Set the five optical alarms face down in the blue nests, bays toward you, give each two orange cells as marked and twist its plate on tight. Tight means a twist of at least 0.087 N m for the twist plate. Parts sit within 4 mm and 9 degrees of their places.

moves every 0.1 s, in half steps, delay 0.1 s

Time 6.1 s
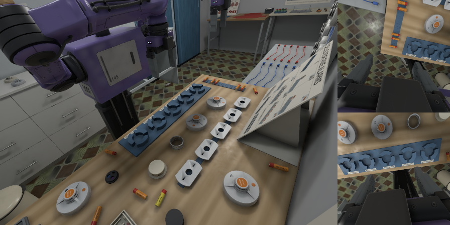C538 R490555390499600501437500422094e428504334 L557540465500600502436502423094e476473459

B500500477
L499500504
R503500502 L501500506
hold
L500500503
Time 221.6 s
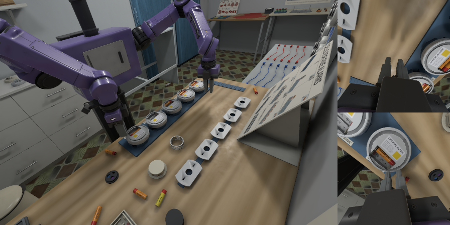C538 R442601357499600499525500403013e383487344 L540599420507600498410507543016e519512494

R478500486500544500500 L630498524496484495500
R478500486500546500500 L629498526496482495505
R478500486500546500500 L629498526499482494500
R477500485500546500505 L629500526499482494500
R477502485500544500500 L630502522499484494500
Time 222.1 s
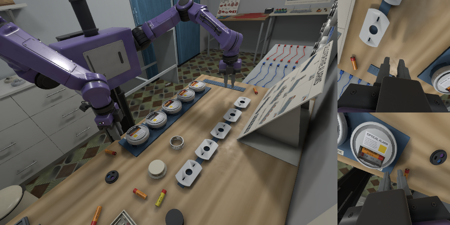C538 R438601354499600500493500400023e381484348 L567599426510600498406510531021e521516493

R475502483500542500500 L627504515498484493503e518542451
R477508485500536500500 L615512511496488495500
R475514483502528501500e494500501 L598520510498490496500
R473524482502518501500e499506492 L581530509
R472530481e503510487 L569534505
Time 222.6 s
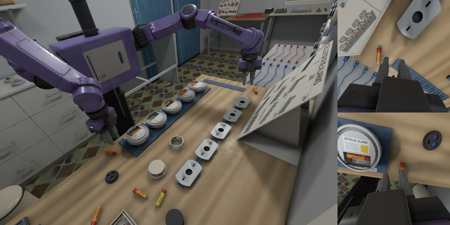C538 R433603350499600500467500406023e380481351 L590602430512599498403512522024e524524483

R472536481500504500500e510508487 L558536500
R474536485e513508490 L550536498
R480530490e512508491 L536530500
R485520493e509506495 L523522500
Re505502496 L513512500
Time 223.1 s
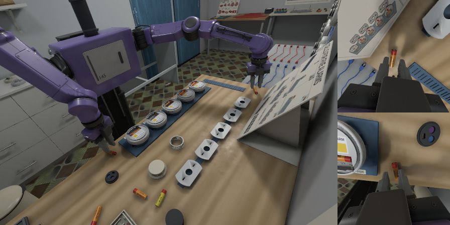C538 R428609347499600501464500407023e381483349 L601608431512599498403513521024e525536471

hold
L501502498
hold
hold
hold
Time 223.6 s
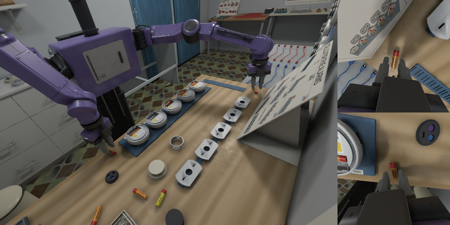C538 R427610347499600501464500407023e382484348 L602610431513599498403513522024e525539469

R498504499 L500504500500498500500
R498508499500498500500 L500508500500496500500
R500516497 L498516499500494500500
R500520497500496500500 L498520499500492500500
R500522497 L498520499
R498520499 L500518500
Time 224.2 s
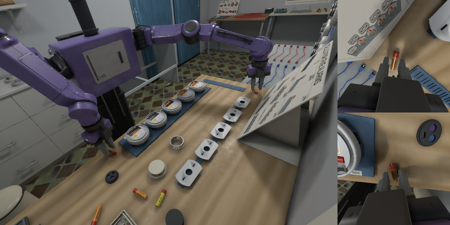C538 R427612346499600501465500406023e384484348 L602612431513599498403513519024e525540468

R500514500 L500514500
R499510502 L500510500
hold
hold
hold
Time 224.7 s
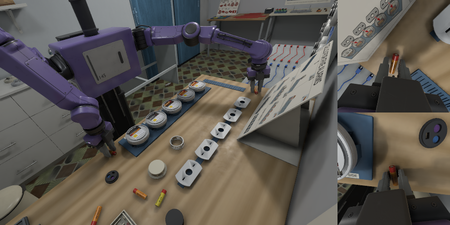C538 R427615346499600501466500406023e387486347 L602614431513599499402513517024e525542467

R500500500500500500484 L499500502500500500484
hold
R500500500
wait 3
R500496500 L500496500
R500492500 L500492500
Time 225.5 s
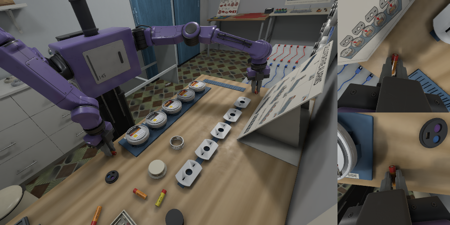C538 R427615346499600501466500406013e387486347 L602615431513599499402513517013e525542468

R500484500 L500484500
R502474501 L497474500
R506462505e464488508 L490462500
R514452508e461486511 L480452497
R521446516500498500500e465486513 L468444493
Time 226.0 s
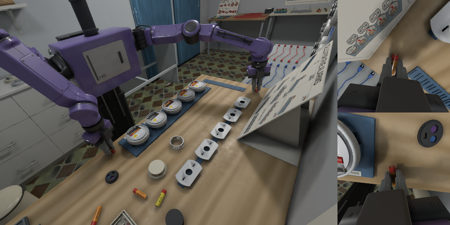C538 R427611347499600500466500406013e381484348 L602610431513599499402513517013e525537471

R527446521500496500500e472486516 L456440489
R529452525500490500500e482490514 L439448488502504501500
R527462524500482500500e487496507 L425458485500508503500
R524476521500472500500e494502498 L408476485502512504500
R523486520500464500500e499508489 L398490482502514504500
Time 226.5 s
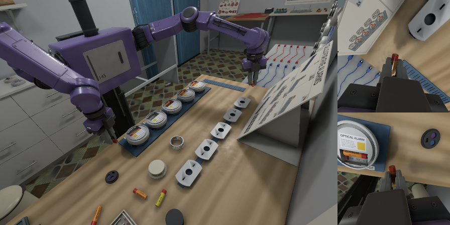C538 R432601351499600500471500404013e378482351 L592600429514599499403514519013e524526480

R522496517500458500500 L389498480502514504500
R521498516500456500500 L387500479502516504500
R519500515500454500500 L387500476501516506500
R519498515500454500500 L387500476502516507500e490478525
R519498515501454498500 L387502476502516507500e491482521
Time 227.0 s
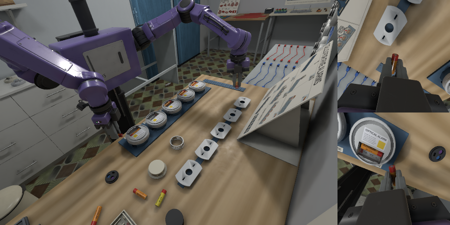C538 R436600354499600500499500400013e378484348 L571599424512599498405512529013e521517489

R517498513501456498500 L389500477502516504500e491482515
R517500513500456500500 L389498477502516504500e490480510
R518500516500454500500 L387494476502516504500e489478504
R518502516500454500500 L389494477502516504500e491478498
R519502517500454500500 L389496477502516504500e492480494
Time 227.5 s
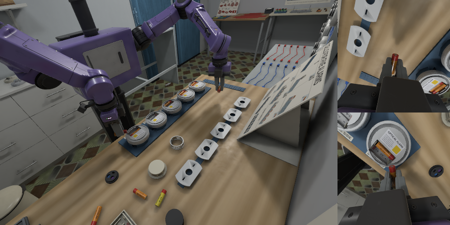C538 R440600358499600500534500406013e380487344 L546598419509600498409509541013e519512493

R517502518500454500500 L389502477501516506500
R518500519500454500500 L386504475502516507500
R517500518501456498500 L387504476502516507500
R518500516501456498500 L389502477502516504500
R521502516501462498500 L389502480502516504500
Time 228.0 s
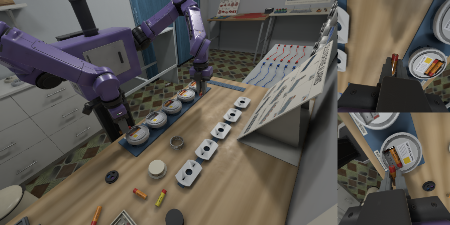C538 R443600361499600499561500420013e383490342 L525598415506600499414505550013e518508490

R521502516500466500500 L387502479502516504500e490482464
R519506515500476500500 L387502479502516504500e489484459
R516508515500484500500 L390500479502516504500e490484454
R511508511 L396498481502514504500
R510506507 L405500482500512503500
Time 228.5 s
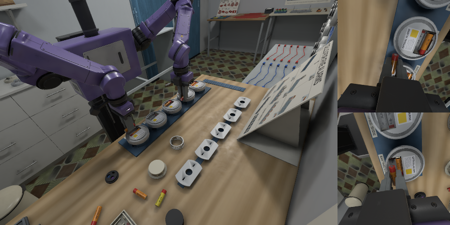C538 R447601364499600499577500436013e386492340 L503599410504600500420503560013e515504481

R506504505 L423504489500508503500
L443508492
L465508496500502503500
L482508497
hold
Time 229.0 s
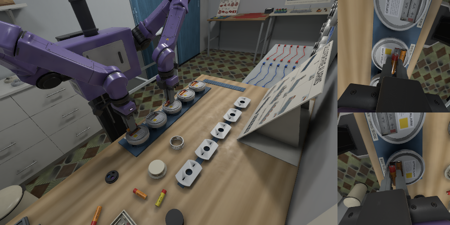C538 R448602365499600500577500437013e389492340 L488599408502600500423502564013e513501473

hold
hold
R499502502 L498502499
R499506502 L498506499
R499510502 L496510499
R500512500500502500500e508508496 L496512499
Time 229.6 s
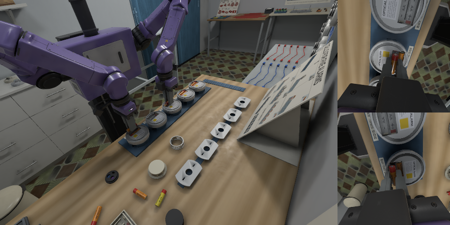C538 R448602366499600500577500437013e389492340 L487601407501600500423501564013e513501472

R500512500e508508496 L496512499
R502510501e508506496 L497512500
R500508500e506504499 L500510500
R500506500e506502499
R500504500e503502500 L502504501
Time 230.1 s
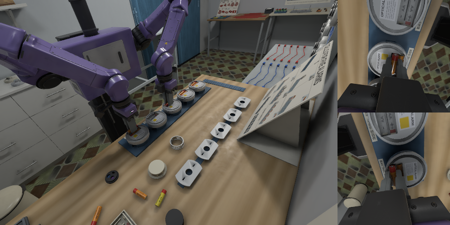C538 R448604366499600500577500436013e391493340 L486603407502600500423501564013e513502470

Re502502501
hold
hold
hold
hold
R499500502500500500514 L500500500500500500514
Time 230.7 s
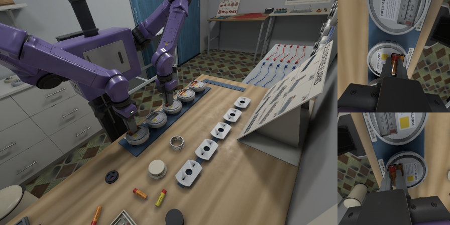C538 R448605366499600500577500436013e391494340 L486603407502600500423501564013e513502470

R499500502500500500506 L500500500500500500506
hold
hold
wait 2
R500496500 L501496498
R500492500500500500497 L501494498500500500497
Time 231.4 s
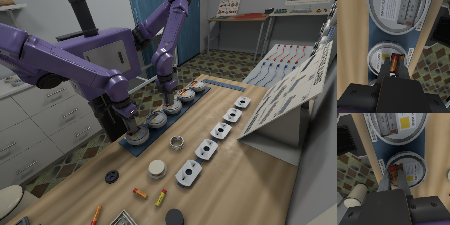C538 R448605366499600500577500436019e391494340 L486603407501600500423501564019e513502470

R502488501 L501490498500498500507
R502488501500500500492 L500488500500498500492
R503490500 L499490502
R504494498500500500494 L498494503500500500492
R505498496 L498500503
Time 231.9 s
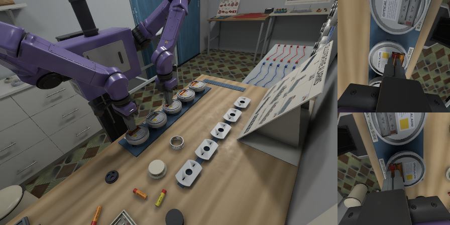C538 R449603366499600500577500436000e390493340 L486602407501600500423501563000e513501471

R505502496 L498502503500498500500
R504506495 L499506502
R502508497 L499508502
R500510497 L499510502
R500510500 L499508502
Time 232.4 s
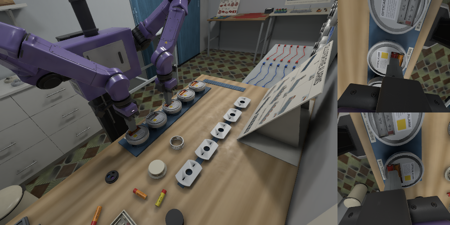C538 R449603365499600500577500436000e390493340 L486602407501600500422501563000e512501471

R498512499 L500510503
R500512500 L500510503
R500510500 L502510504
R499506502 L502508504e506508502
hold
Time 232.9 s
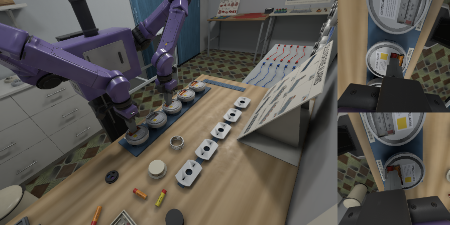C538 R449605365500600500577500436000e392494340 L486604408502600500422501563000e513502470

hold
hold
R498502499 L502504501
R498498499 L502500501
R498492499 L503494500
R496484495 L504486501500500500514
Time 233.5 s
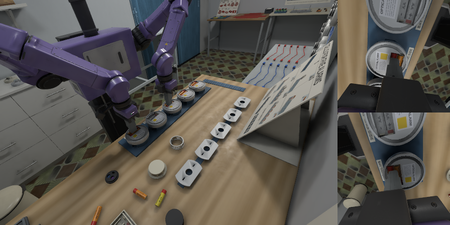C538 R449605365499600500577500436000e391494340 L486604408502600500422501563000e513502471

R496478482500494500500 L514478498500500500507
R491478465500488500514 L528476499500502500510
R486484439500482500507e449520468 L554482499
R481492417500476500496e439530461 L577490499500500500513
R477496399500470500500e430538456 L601498500
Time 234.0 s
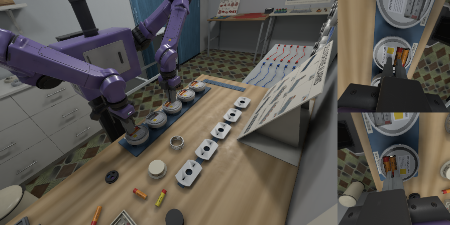C538 R447601357500600500582500443009e383496336 L493600408501600500423501563019e514503476

R473500391499466502503e429542461 L617502499500500500509
R472498385499466502500 L624502500
R473498384499466502504 L627502499501500498509
R476498383498466499500 L626502501500500497500e519534517
R477498386498464499503 L626502501500500497509
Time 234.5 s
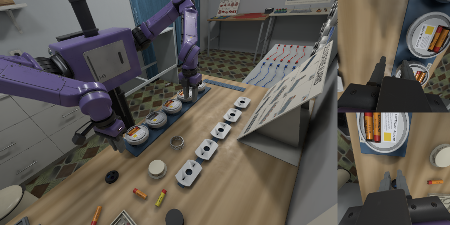C538 R442601333500600500593500464016e369505329 L518600408501600500423501563037e518509482

R477500386498464499500 L623502501
R477500386499466502504e468542483 L622502498500502500509
R474504389499468502500 L622500498
R473506394499470502500 L622500496500502500509
R475512405499474502500 L622500496
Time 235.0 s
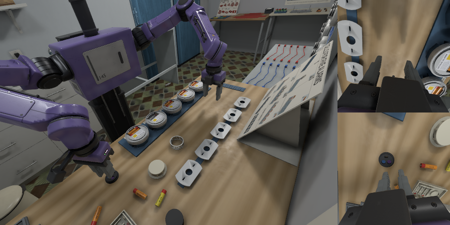C538 R438601312500600500599500486023e363512325 L541601408501600500423500564064e521515482

R479516416498480499500 L620502494500500497505
R484524429498486499500 L613506494
R489530439498494499504 L600510491
R492534448 L585518492
R493534457499500502497 L572524492
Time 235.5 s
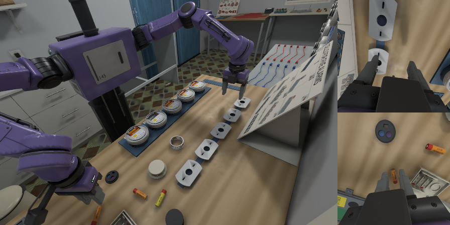C538 R434606295500600500600500498027e363518323 L566602407501600500423501564069e523523472

R496528466 L561530496
R495520476 L550530498498500499504
L537524498
R499504494 L522514497
L512506497500500497497
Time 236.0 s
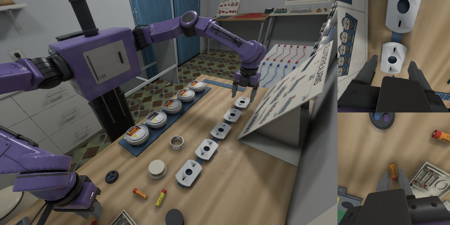C538 R433610290499600499600500498024e365520322 L576607407501600500423501564073e523531465

hold
hold
L500500500500500500500
hold
hold
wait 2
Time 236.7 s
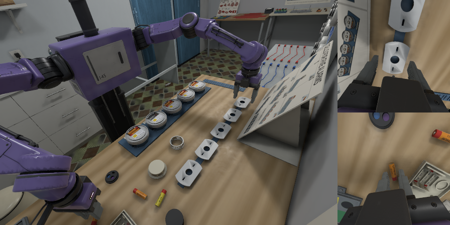C538 R433610290500600499600500498024e365520322 L577608407502600500424501564070e523531464

R500504500
R500508500500498500500
R497514500
R496518499500496500500
R496520499
R498520499
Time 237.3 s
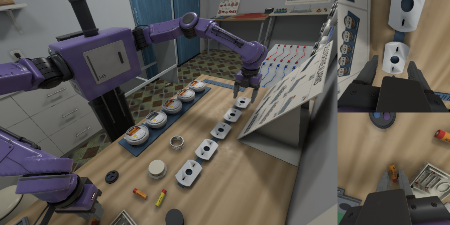C538 R433613290499600499600501500024e365521321 L577608407502600500424501564070e523531464

R498518499
R501514498
hold
R500502500
hold
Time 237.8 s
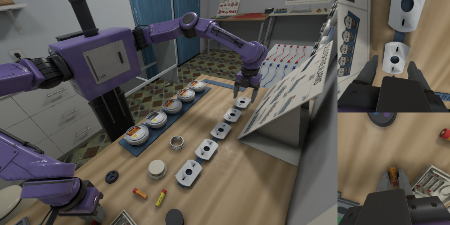C538 R433616289499600499600501500024e366522321 L577608407502600500424501564070e523531464

hold
hold
hold
R500500500500500500484
hold
hold
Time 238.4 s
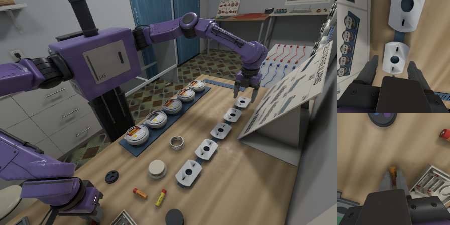C538 R433615289500600499600500500013e366522321 L577608407502600500424501564070e523531464

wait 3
R500496500
R500492500
R502484501e489500501
R500476503
R503466510
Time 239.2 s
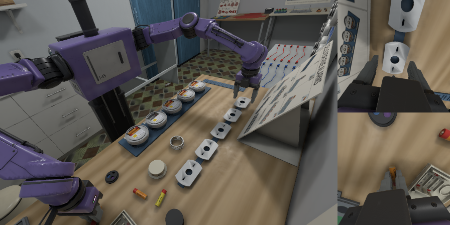C538 R433615289500600499600500500013e366522321 L577608407502600500424501564070e523531464

R506456515
R510450526
R515446537
R519450547500504500500
R522458560500508500500
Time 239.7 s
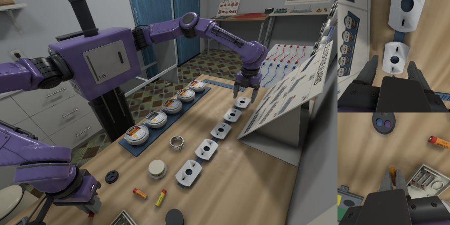C538 R434606293500600499600500500013e363519322 L577608407502600500424501564070e523531464

R527470574500514500500
R533482586502518501500
R535488595503520500500e523472510
R537494599501522498500e527472511
R538498602501522498500e534472511
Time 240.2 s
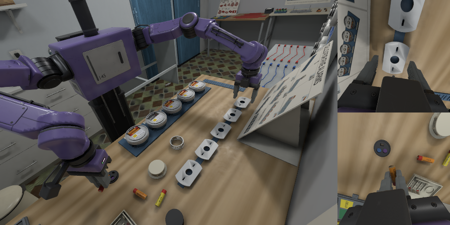C538 R440600308499600499600500490013e365512325 L577608407502600500424501564070e523531464

R540502602500522500500e547468514
R543502601500522500500e555468517
R546500598500524500500e558468520
R543500599501524498500
R542500600503524500500
